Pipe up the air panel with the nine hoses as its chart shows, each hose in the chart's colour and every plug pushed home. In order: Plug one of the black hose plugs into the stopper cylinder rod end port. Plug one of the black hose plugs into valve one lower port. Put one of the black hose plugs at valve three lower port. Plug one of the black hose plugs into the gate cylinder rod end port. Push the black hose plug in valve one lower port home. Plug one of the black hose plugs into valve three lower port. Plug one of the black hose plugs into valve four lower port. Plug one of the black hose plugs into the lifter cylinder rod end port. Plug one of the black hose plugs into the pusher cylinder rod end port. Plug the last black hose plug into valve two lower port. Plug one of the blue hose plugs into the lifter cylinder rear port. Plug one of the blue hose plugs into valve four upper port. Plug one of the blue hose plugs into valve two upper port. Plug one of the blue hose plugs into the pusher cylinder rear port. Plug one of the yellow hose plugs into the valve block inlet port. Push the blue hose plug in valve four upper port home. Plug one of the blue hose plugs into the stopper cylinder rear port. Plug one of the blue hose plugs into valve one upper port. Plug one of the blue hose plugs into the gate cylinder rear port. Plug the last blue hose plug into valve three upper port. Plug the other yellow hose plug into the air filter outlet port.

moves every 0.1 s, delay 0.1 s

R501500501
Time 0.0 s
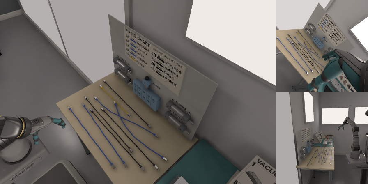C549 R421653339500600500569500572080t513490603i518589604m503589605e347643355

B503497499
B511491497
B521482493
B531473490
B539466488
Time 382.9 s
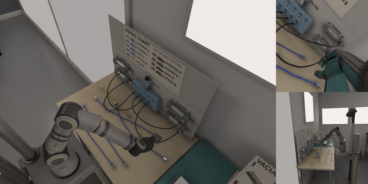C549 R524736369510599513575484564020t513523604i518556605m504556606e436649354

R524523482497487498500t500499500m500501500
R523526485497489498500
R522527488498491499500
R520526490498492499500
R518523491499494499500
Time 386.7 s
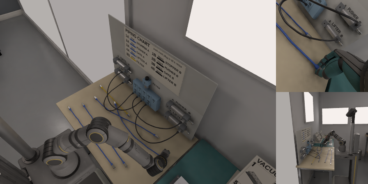C549 R538761359510599510559486580009t513527604i517548605m503549605e461671352

hold
R501502501
R501500501
R501499500
R501497500
R500496500
R500495500t500509498i500494498m500497499
R499495499t499504499i500496499m500498499
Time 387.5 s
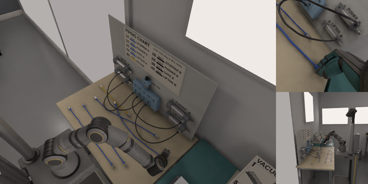C549 R538760360510599510559486580004t513531603i517547605m503548605e461670352

R498493498
R497492498m500497499
R497492498t501502500m500499500
R498494498t501503499i500498499m500499500
R499496498t500497501i501501501m500500501
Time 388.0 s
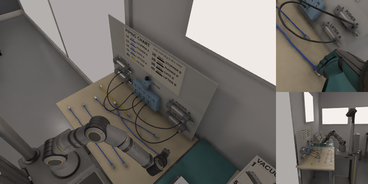C549 R537757359510599510559486580000t512533603i517544604m503545604e460668352

Rt500500501i501498501m500497501
Rt500500502
Rt500502501m500497500
Rt500504501
Rt500504499i499497499m500498500
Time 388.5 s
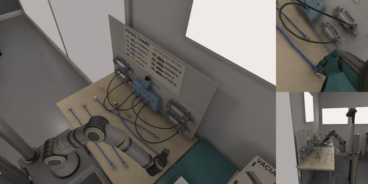C549 R537756358510599510559486580000t513533605i518543605m503543605e459668352

Rt501509497i499493498m500497499
Rt502512495i499491497m500496498
R500500501t502513495i499490496m500496498
Rt502510496i499492497
Ri499493497m501498499
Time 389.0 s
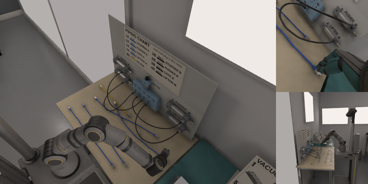C549 R537756358510599510559486580000t512536604i518541605m503540605e459668352

Rm501498499
hold
Rt502509497i499495498
hold
hold
Rt502511496i499495498
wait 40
R500499501499500501500t503509496i500496498m500499499
R501500501497500502500t502501499i501506501m500506500
R503500502495501505500t502491500i501513501m500509501
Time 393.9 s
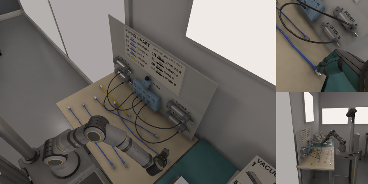C549 R537756359509599510559487580000t511535604i517540605m504541605e459668352

R504500502493501507500t501488501i501515502m500512501
R505500503492501508500i500514500m500511500
R504501502492502508500t500493500i500507499
R504503502493501506500m500504500
R503505502495501504500
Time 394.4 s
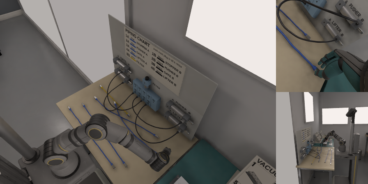C549 R538757359500600500561500579019t512523605i518556606m504555605e460670356

R502507501
R501509501
R500509500
R500509500
R500507500
